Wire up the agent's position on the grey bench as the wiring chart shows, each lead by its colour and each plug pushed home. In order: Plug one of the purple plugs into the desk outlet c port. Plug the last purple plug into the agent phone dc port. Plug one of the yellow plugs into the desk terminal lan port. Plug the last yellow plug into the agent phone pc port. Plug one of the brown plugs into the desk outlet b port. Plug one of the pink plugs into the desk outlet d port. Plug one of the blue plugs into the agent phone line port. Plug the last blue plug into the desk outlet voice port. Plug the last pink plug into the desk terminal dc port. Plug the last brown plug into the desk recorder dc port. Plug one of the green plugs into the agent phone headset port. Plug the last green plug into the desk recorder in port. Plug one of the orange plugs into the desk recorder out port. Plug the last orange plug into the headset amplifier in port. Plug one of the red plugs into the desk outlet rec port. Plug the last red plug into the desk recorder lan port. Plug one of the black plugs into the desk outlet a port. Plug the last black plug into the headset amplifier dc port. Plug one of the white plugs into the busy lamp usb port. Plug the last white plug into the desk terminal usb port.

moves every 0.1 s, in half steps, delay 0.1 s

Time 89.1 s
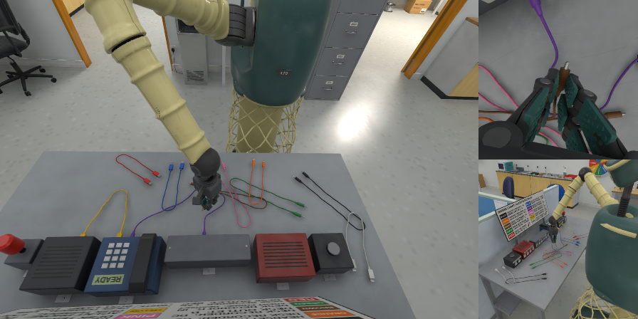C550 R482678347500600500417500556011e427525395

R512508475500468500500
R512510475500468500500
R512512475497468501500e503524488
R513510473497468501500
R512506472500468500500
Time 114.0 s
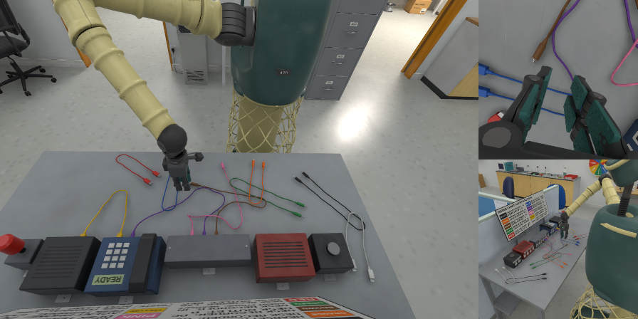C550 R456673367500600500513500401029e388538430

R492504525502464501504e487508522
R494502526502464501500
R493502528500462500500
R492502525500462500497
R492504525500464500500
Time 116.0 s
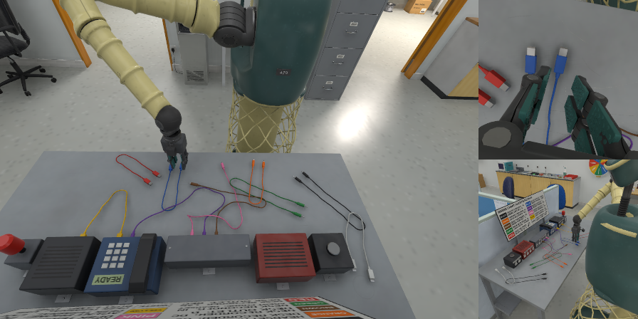C550 R447679395500600500600500494031e377540452

R502524504e501516487
R502516501
hold
hold
hold
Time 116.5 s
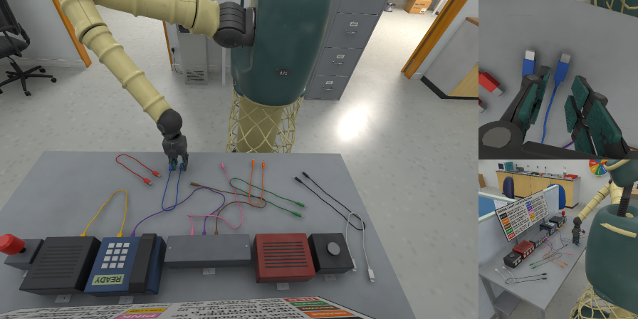C550 R447682396500600500600500496031e377543451

R500506500
R500516500500498500500
R501526498e500518484
R499530497
R499526497
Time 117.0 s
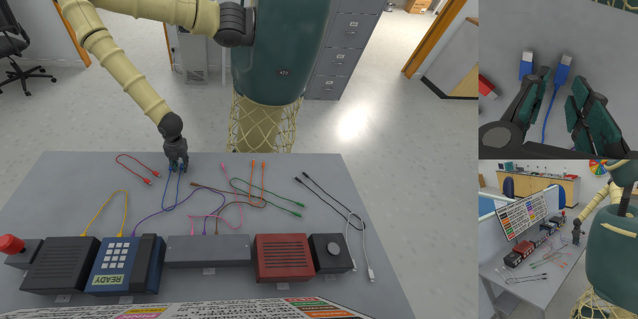C550 R446687396500600500600500497031e378546447

R499516497e501512491
R500506500
R500502500500500500468
hold
hold
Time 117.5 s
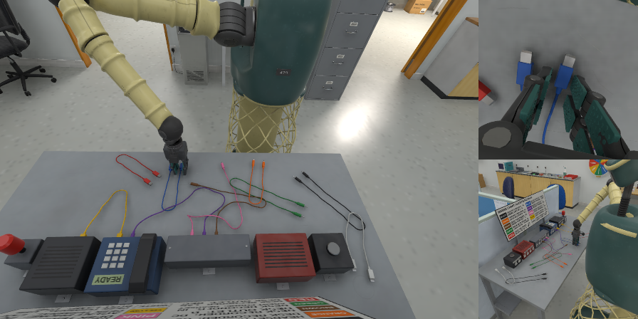C550 R446689395500600500600500497015e378547446

R502502501
hold
hold
R502484501500506500500e495498516
R501466498500514500500
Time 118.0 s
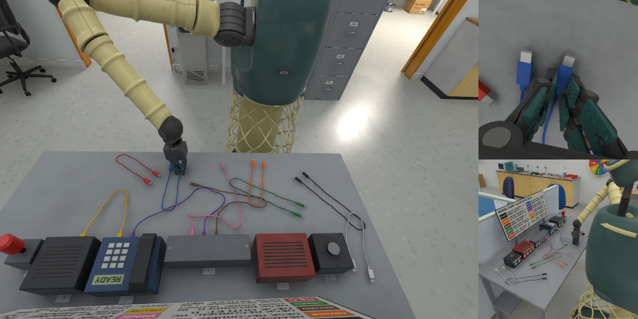C550 R446688395500600500600500495015e377547447

R507454492500524500500
R514452485500534500500e499486513
R517464480502538501500
R519476476502538501500e505498487
R520480474500538500500
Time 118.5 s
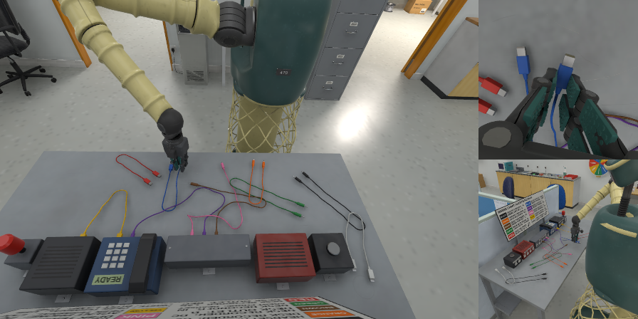C550 R449678391500600501594500466015e378544449

R519478476500538500500
R519476476500538500500e507492483
R520478474500538500500
R518480473498538499500
R516482472498538499500e511492481
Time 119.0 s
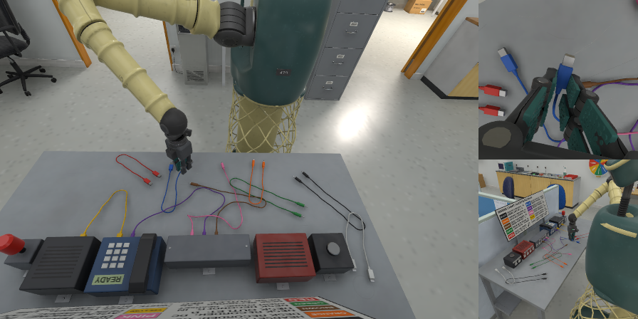C550 R454672384500600500575500434015e380541444

R515484474500538500500
R514486476500538500500e512494479
R511490474500538500500
R504490473500538500500
R500494472500538500500e508498486
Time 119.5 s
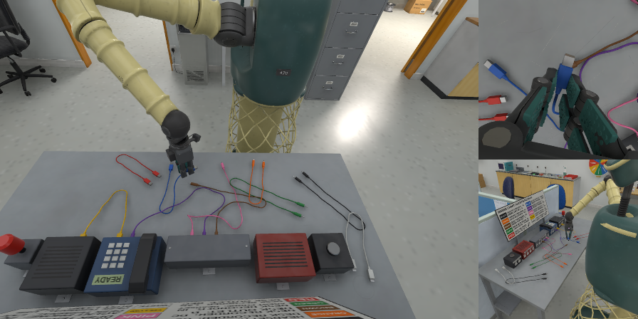C550 R457669377500600501547500412015e384538438

R498496471499538502500
R498498471499538502500
R498498468498538499500e506500485
R498498468498538499500
R497498470500538500500
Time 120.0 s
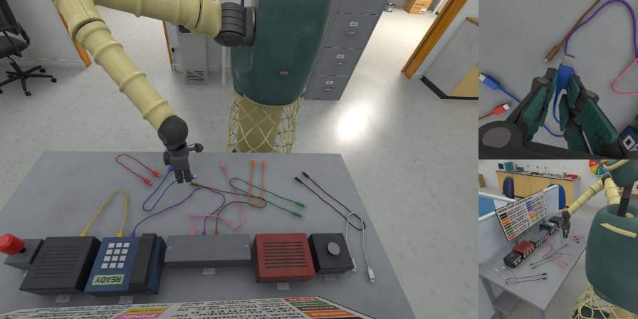C550 R456668369500600500512500401015e386538434

R498498468500538500500e511498481
R500498468500538500500
R502498469500538500500
R501498470499538502500e514498480
R499498469499538502500
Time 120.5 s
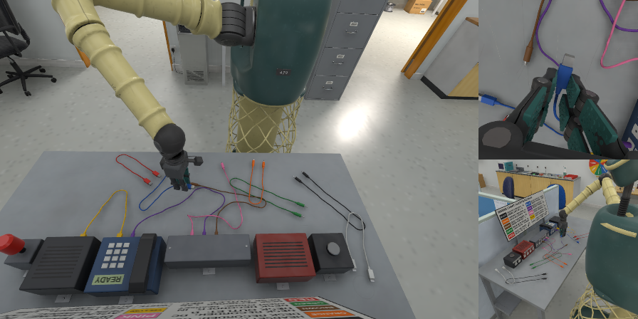C550 R456668360500600500476500403015e390536428

R497502473500538500500
R496504472500538500500
R494508471500538500500e510502483
R490510469498538499500
R487512471498538499500
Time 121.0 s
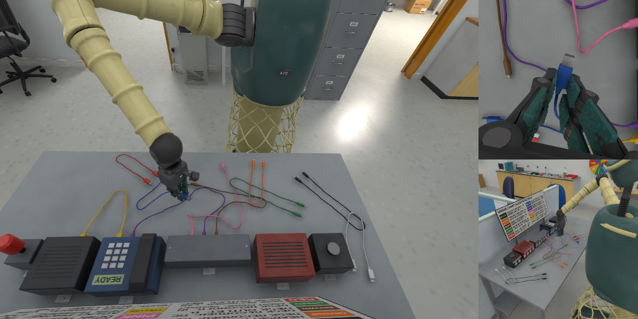C550 R454670352500600500443500418015e393537423

R483512474499538502500e507506483
R482514476499538502500
R482516476500538500500
R480516475500538500500
R479518472500538500500
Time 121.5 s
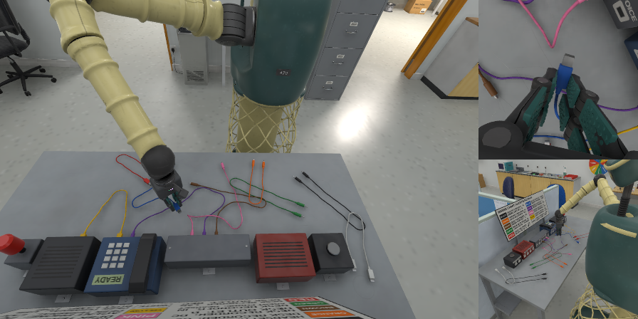C550 R449674344500600500417500444015e396538418

R477520472500538500500e506514485
R478520473499538502500
R480518475497538501500
R481518473498538499500e506512485
R479518472500538500500
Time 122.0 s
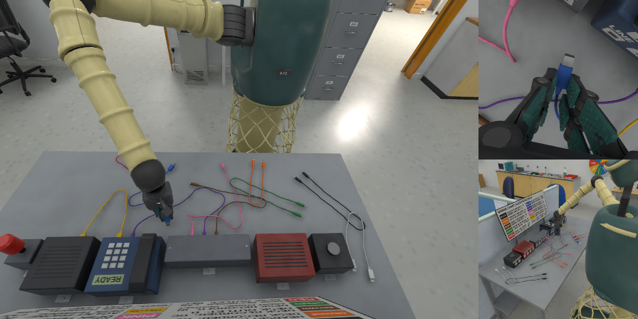C550 R443680337500600500403500477015e398541414

R480516467500534500500
R484512463499526502500
R492504463499514502500e511512481
R499498467
R501498482
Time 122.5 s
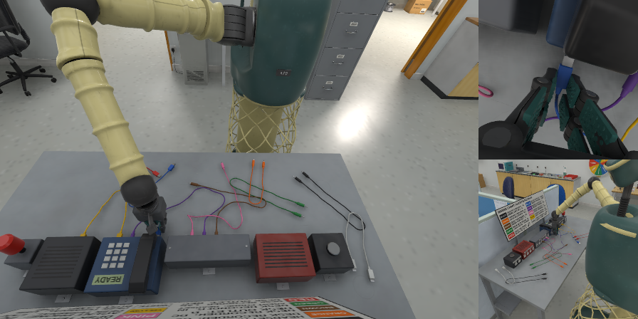C550 R439683327500600500400500497015e401544408

hold
hold
hold
R504500500
R503500502
R502502501
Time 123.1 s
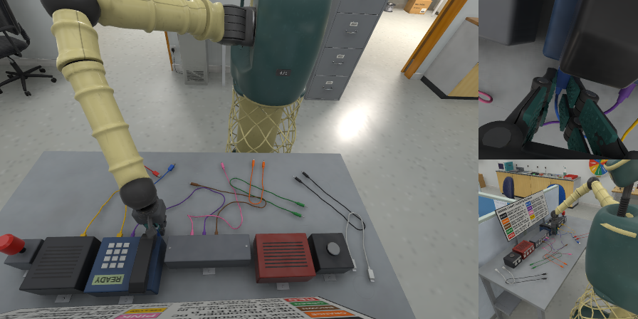C550 R440683327500600500400500497015e402544408

R500502500
R499502497
R500502496
R501502494
R501504494
hold
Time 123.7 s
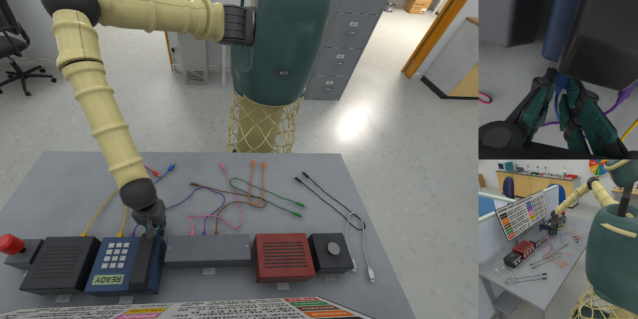C550 R440683326500600500400500497015e402545407

hold
hold
R500502496
R502502492
R501502491
R502502489
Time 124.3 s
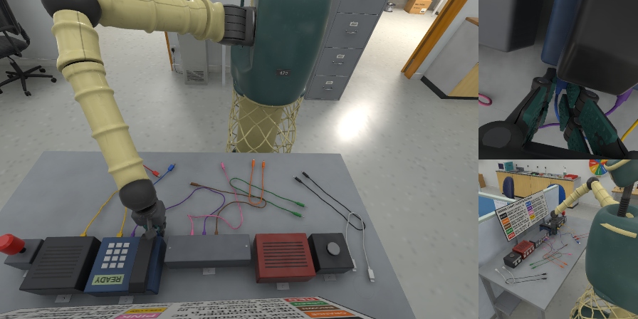C550 R440683325500600500400500497015e403545406

R500502488
R501502487
R502502485
R503502488
R502502485
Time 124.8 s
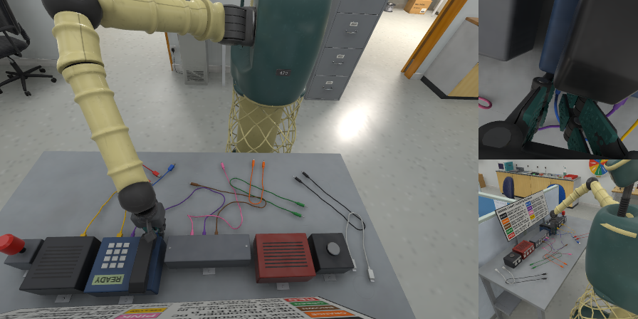C550 R440683324500600501400500497015e404545405

R500502484
R500502484
hold
hold
R502502489
R502502492
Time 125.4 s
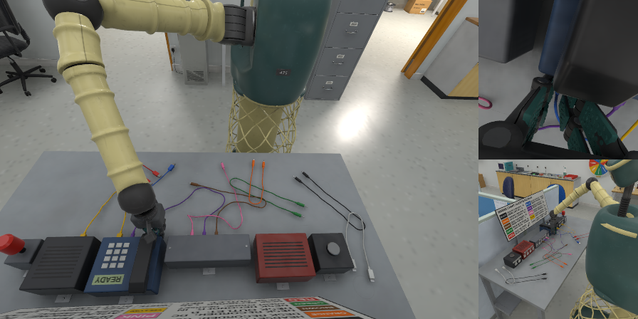C550 R440683324500600501400500497015e404545405

R502500497
R502500501
R501500503
R501500503
R501500503
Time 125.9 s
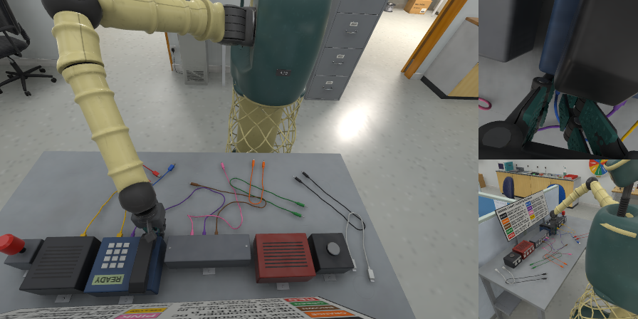C550 R440683324500600500400500497015e403545405

hold
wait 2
R502500501500500500514
R500500500500500500512
hold
hold
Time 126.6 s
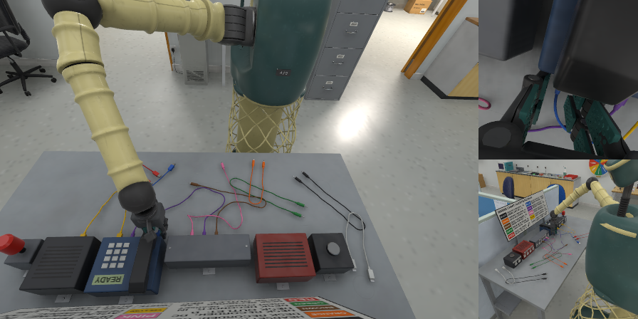C550 R439683324500600500400500497027e403545406

R503498499
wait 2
R502500501
hold
R502496501
R503482506e491496511
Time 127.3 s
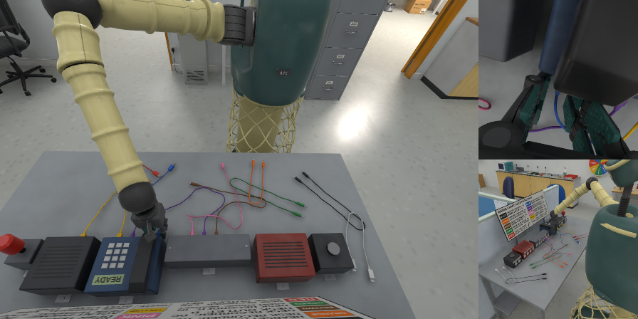C550 R440683324500600500400500497027e403545406

R504466514500498500500
R501460526500486500500
R497464537500474500500
R495474548502466501500
R495480553502462501500e466496547
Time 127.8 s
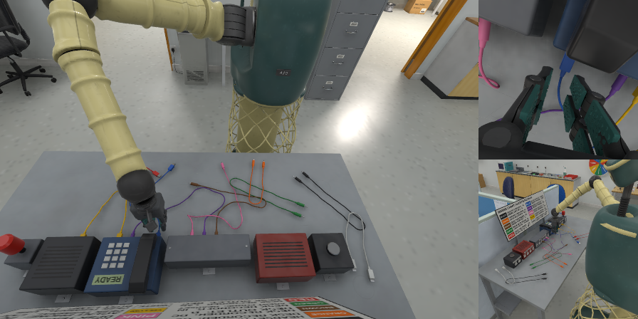C550 R439675330500600499401500483027e398540415

R495486548500462500500
R495488544501462498500
R497492540503462499500
R498496538502462501500
R499498534500462500500e480508530
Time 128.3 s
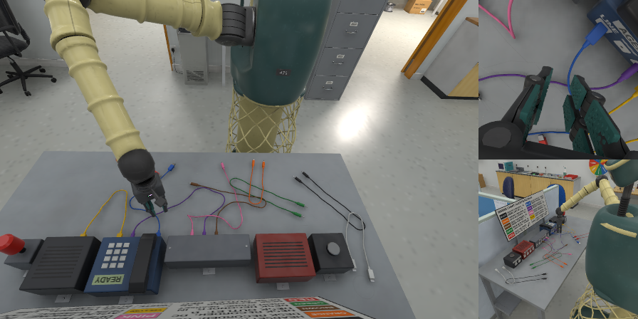C550 R438672343500600500414500449027e390540426

R497500533500462500500
R498502531500462500500
R500504532502462501500e483510525
R501504533502462501500
R501502531500462500500
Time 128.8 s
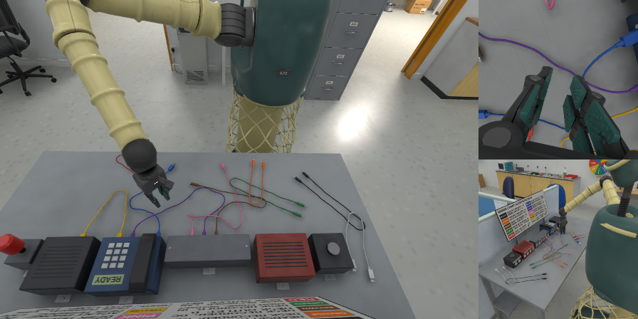C550 R437673352500600500438500422027e385543433

R502500529500462500500
R503502530500462500500e484510523
R501502531500462500500
R495502532500462500500
R495502532502462501500e485512530
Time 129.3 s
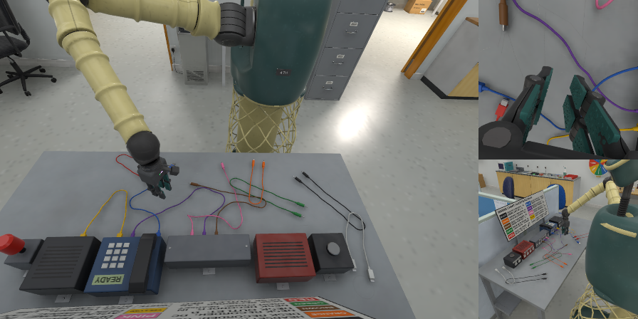C550 R437673360500600500470500405027e381545441

R498502531502462501500
R499502530500462500500
R499500530500462500500
R501500531500462500500e487512527
R502504532500462500500
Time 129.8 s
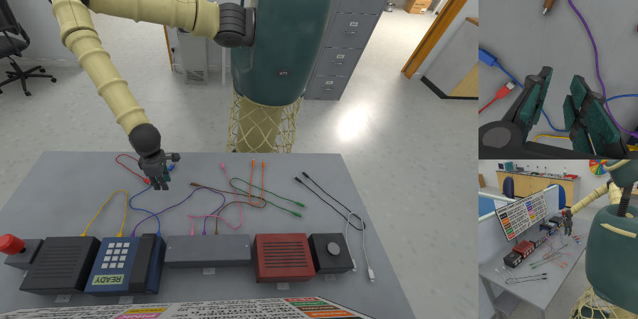C550 R436674368500600500506500400027e376548449

R501504531500462500500
R500504532502462501500e488516528
R499504530502462501500
R499506530500462500500
R496504527500464500500
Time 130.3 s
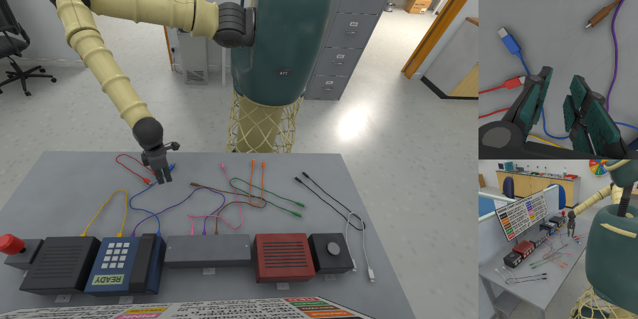C550 R436675377500600500541500409027e373552457

R493504531500462500500e486520536
R497504533500462500500
R499502534500462500500e490518533
R498502531502462501500
R499502530502462501500e495502525
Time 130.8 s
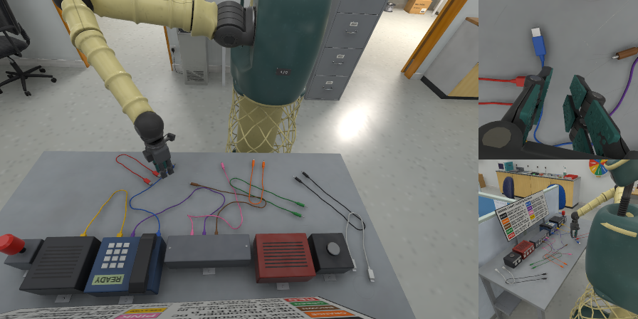C550 R434676385501600500571500429027e370556466

R499504530500462500500e502480513
R499504530500464500500e517438487
R498506527502466501500e526420467
R500514523502472501500e526438464
R501522514500484500500
